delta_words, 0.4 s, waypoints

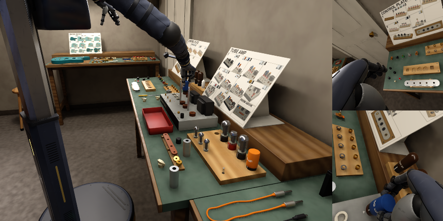R 117 326 1223, 0 100 1, 48 -1 88, 26, tips 14 25 124, 25 65 125, 6 66 124, -10 43 56, -22 42 51. L -356 -5 1443, 0 100 0, -72 0 -69, 96, tips 15 12 123, 21 -106 124, 4 -106 125, -13 -107 122, -28 -104 102. Base. Camera 450, 0 38 92, 100 0 0

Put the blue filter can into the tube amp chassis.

R left 1 up 2 near 2 tipnear 1 close 15t501509498i499496499m500496499r500500500l500500500 L right 2 down 1 away 2 tipaway 0 B500500500
